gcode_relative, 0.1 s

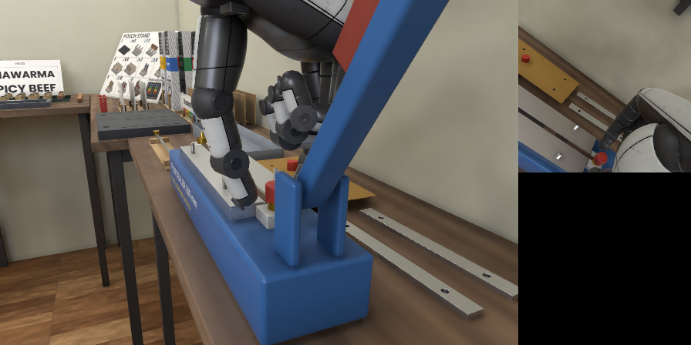R 543 -226 97, 0 0 -100, 100 -2 0, 15, tips 21 40 177, 22 93 178, 9 61 105, -14 58 94, -30 56 85. Base. Camera 411 -507 205, 37 88 -31, 92 -39 0

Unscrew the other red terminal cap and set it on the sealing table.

G91 G1 X0.0 Y0.0 Z0.0 A0.0 B0.0 C0.0 S12.8
M100 (thumb) -0.1 3.5 -0.2
M100 (index) 0.5 -2.9 -0.7
